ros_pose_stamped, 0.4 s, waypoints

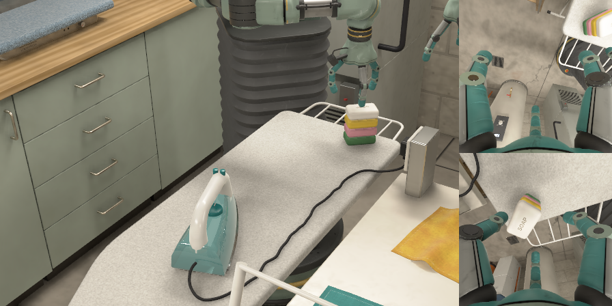R 488 124 1018, 0 0 -100, -100 8 0, 99, tips 0 -58 147, 50 29 146, -50 29 146. L 542 364 1123, 0 0 -100, 0 -100 0, 142, tips 0 82 147, 71 -41 147, -71 -41 147. Camera 1985 -434 1799, -85 12 -52, 17 99 -4
right_pose: {position: {x: 0.4878, y: 0.1238, z: 1.0181}, orientation: {x: -0.679, y: 0.734, z: 0.001, w: 0.002}}
right_gripper: {position: 0.0994}
right_thumb: {thumb_x: 0.0000, thumb_y: -0.0577, thumb_z: 0.1469}
right_index: {index_x: 0.0501, index_y: 0.0286, index_z: 0.1464}
right_middle: {middle_x: -0.0499, middle_y: 0.0291, middle_z: 0.1464}
left_pose: {position: {x: 0.5422, y: 0.3640, z: 1.1231}, orientation: {x: 1.000, y: 0.001, z: 0.000, w: 0.000}}
left_gripper: {position: 0.1421}
left_thumb: {thumb_x: 0.0000, thumb_y: 0.0820, thumb_z: 0.1466}
left_index: {index_x: 0.0711, index_y: -0.0411, index_z: 0.1465}
left_middle: {middle_x: -0.0711, middle_y: -0.0411, middle_z: 0.1465}

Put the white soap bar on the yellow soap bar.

right_pose: {position: {x: 0.4393, y: 0.0736, z: 1.0726}, orientation: {x: -0.679, y: 0.734, z: 0.002, w: 0.000}}
right_gripper: {position: 0.1000}
right_thumb: {thumb_x: 0.0000, thumb_y: -0.0584, thumb_z: 0.1468}
right_index: {index_x: 0.0505, index_y: 0.0287, index_z: 0.1463}
right_middle: {middle_x: -0.0503, middle_y: 0.0292, middle_z: 0.1464}
left_pose: {position: {x: 0.5422, y: 0.3636, z: 1.1226}, orientation: {x: 1.000, y: 0.000, z: -0.001, w: 0.000}}
